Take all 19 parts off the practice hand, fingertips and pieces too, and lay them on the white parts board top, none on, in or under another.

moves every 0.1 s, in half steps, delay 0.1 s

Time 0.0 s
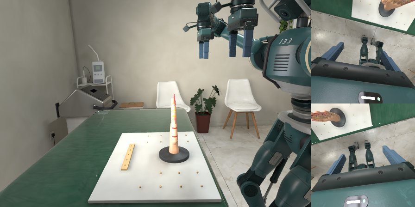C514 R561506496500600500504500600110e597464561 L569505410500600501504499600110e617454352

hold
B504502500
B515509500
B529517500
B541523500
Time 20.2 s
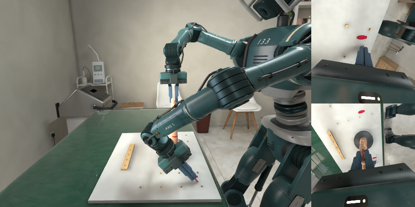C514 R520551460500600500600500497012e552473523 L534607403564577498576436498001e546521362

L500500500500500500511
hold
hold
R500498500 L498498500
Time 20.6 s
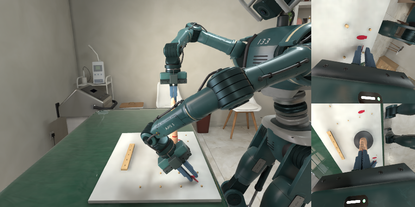C514 R520551460500600500600500497001e552473523 L534607403564576498576436498012e545521362

R500486502 L486484500
R500474504 L476464502500500502500
R504464518 L476440504500500506500e496456490
R509466538 L482426504500500514512e500440474
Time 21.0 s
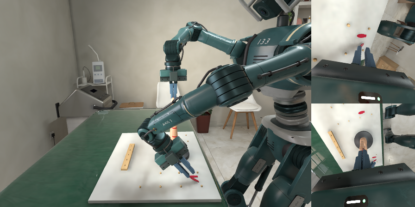C514 R520548460500600500600500497001e553471524 L531602403564577498577436498012e545519362

R517496560500500494500 L488418506500500522500e511432458
R523532572500500486500 L490416512501500528500e515430456
R525558574500500478500 L490418516501500530500e515432466
R525566570499500472500 L488420520499500530500
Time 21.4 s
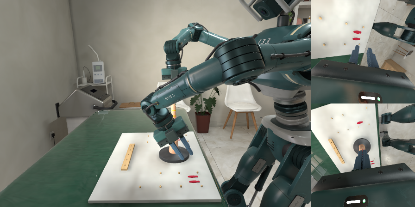C514 R524549473507600500600493497001e556471534 L528585405549587499587451497024e547506355

R525570562499500468500 L487422528499500530500
R523574558501500468500 L487426536501500530500
R521578554501500468500 L485432546501500530500
R519582548499500468500e488556506 L483440558501500530500e498454522
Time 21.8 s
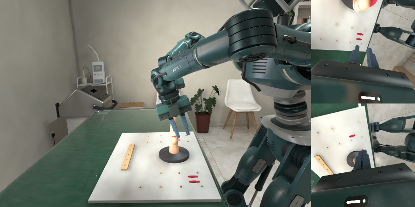C514 R529562485526596499596474497001e556482542 L526570410531595499595469497024e550493351

R519584542499500468500 L483452570499500530500e491454536
R517586538501500470500 L485464576499500530500
R515588532501500470500 L491480576500500526500
R514590526501500470500 L493490570502500518500
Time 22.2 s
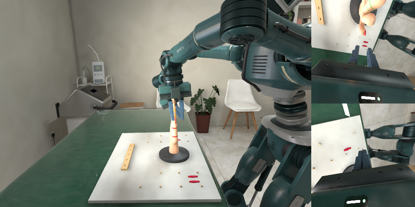C514 R533582496550586499586450497001e553495542 L522559426506600499600494497024e548484357

R510584516498500476500 L495496546502500510500
R506574508498500482500 L498500522
R504546502
hold
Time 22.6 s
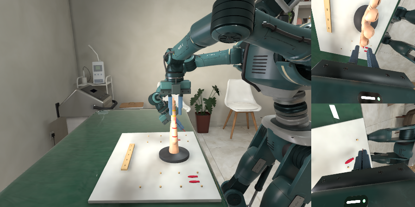C514 R535599499565576498576435498001e550512536 L521558434500600500600500497024e546483365

hold
hold
R500518500 L502512500500500500488
R500536500 L502524500
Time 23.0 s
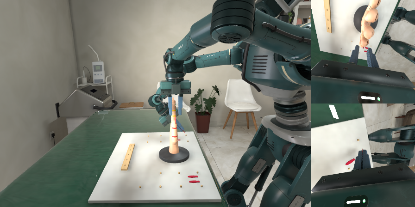C514 R535600499564577498577436498001e550513535 L521559434500600500600500497024e546483365

R500534498 L502524500
R498520498 L500516500
R498510500
hold
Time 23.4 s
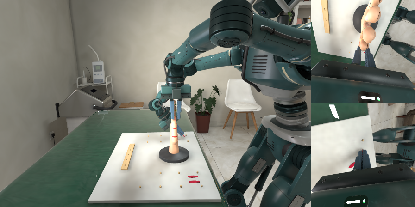C514 R535606499564577498577436498001e549518532 L522563434500600500600500497012e545485365

L500500500
R500500500500500500514 L500500500500500500488
R500500500500500500511
hold
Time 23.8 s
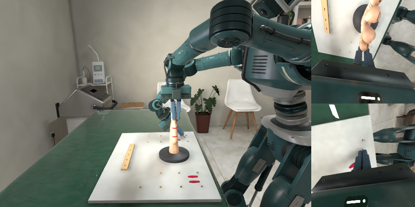C514 R535606499564577498577436498006e549518532 L522563434500600500600500497004e545485365

hold
R498496500 L500498500
R488482502 L500486500e502488504
R476464500 L500472498e506480500
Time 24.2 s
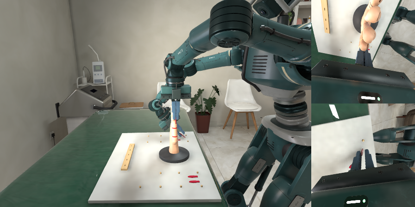C514 R535606499564577498577436498012e549518532 L522563434500600500600500497001e545485365

R474440494500500506500 L500456496e510474492
R478418488502500512523 L498450490500500498500
R482404480502500518500 L496476474500500494500
R487402470502500524500 L495514460500500488500
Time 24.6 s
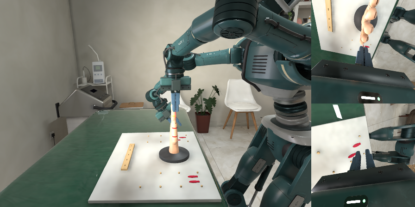C514 R530592497559581498580441497020e549510534 L521554433500600500600500497001e547480364

R487402462500500526500 L495542456500500480500
R485404456500500526500 L495552460498500476500
R485404450502500526500 L497556466498500474500
R485410446502500526500 L499556468498500474500
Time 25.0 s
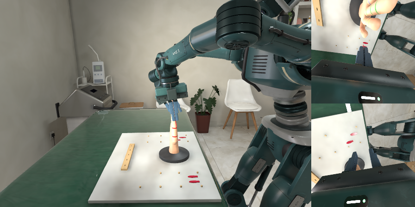C514 R527571488543590499590457497035e552494539 L520562424515599500599485497001e547487359

R483412440500500526500 L499556468500500474500e490542506
R483416436500500526500 L499556472500500474500e490538512
R483422428502500526500e503440458 L498558474498500474500
R483430420502500526500e501444448 L500558474498500474500
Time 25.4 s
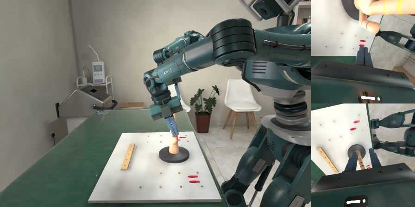C514 R523552475524597499597476497035e553481535 L520574418534594499594466497001e545496360

R484442412500500526500 L500558476500500474500
R484456408500500526500 L500558480500500474500
R488476414500500522500 L500560482498500474500
R491492426500500516500 L500560484498500474500
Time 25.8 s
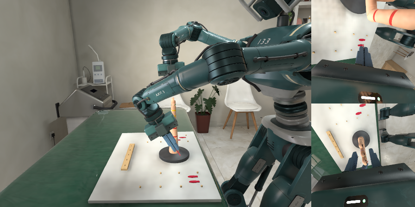C514 R520541457505600500600495497035e552471523 L520587413553585499585447497001e542507365

R495502454 L500560488498500480500
R498504478 L500556492500500486500
R500504494 L500536496
hold
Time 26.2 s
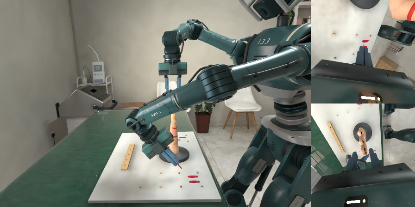C514 R519541448500600500600500497035e551470514 L521599411564577499577436498001e542520374

hold
R500500500 L498500500
hold
hold
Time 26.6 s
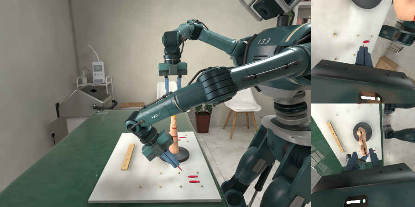C514 R519541448500600500600500497035e551470514 L520600411564577498577436498001e542521375

R500522500500500500494 L500518500
R500542500 L500536500e500520522
R500542500 L500536500
R500528500 L498520500
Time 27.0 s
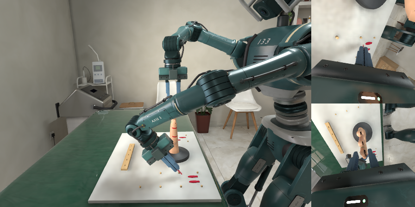C514 R519547448500600500600500497029e550472513 L521605411564577498577436498001e542523378

R500514500 L500508500
hold
hold
R500500500500500500481 L500500498500500500514
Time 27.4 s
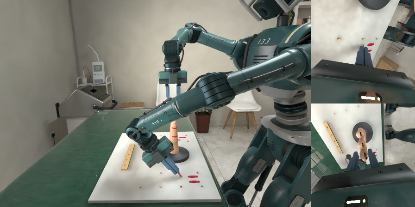C514 R519550448500600500600500497029e549474513 L521606411564577498577436498001e542525379

L500500498500500500511
hold
hold
hold
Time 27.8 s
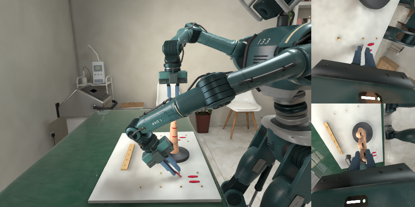C514 R519550448500600500600500497017e549474513 L521606410564577498577436498012e542525379

hold
R500498500 L496498500
R500488500 L486484502
R500474502e508482500 L476464502
R498450506 L480440504500500504500
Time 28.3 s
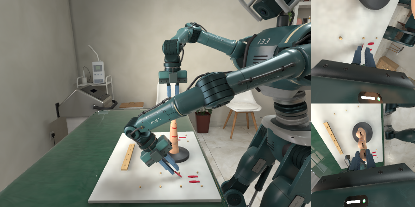C514 R519548448500600500600500497017e549474513 L519604411564577498577436498012e542525380

R496440516 L490424504500500510523
R489462542 L498416504500500520500e497418436
R483498568 L504416508500500524500e507412434
R479536576 L508414512502500524500
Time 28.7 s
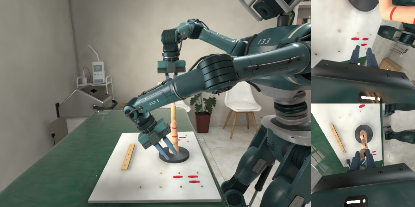C514 R518539452500600500600500497017e552469517 L516590411557582498582443498022e541513372

R481560572 L510414516502500526500
R485574562 L510418518502500526500
R485578560 L510418522502500526500e519436468
R485582556 L509420528500500524500e516438482
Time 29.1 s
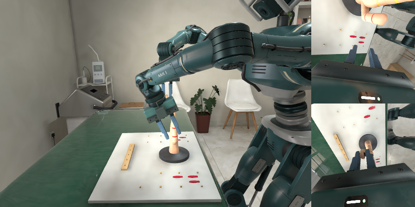C514 R513552469501600500600499497017e552475528 L518570415538593499593462497035e544498361

R485584554 L509420536500500526500e514442492
R487586550 L509426544502500526500e512448500
R487586548 L509432552502500526500e508452512
R487586544 L507444562500500526500e501456528
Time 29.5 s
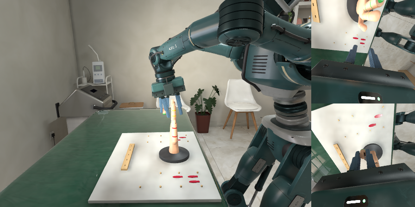C514 R511570480501600500600499497017e552484534 L520554423519598500598481497035e547485359

R487590544 L505458572500500524500e497460542
R489592540 L503478574500500520500
R491590534 L501494568502500516500
R492586524e498564506 L499502546
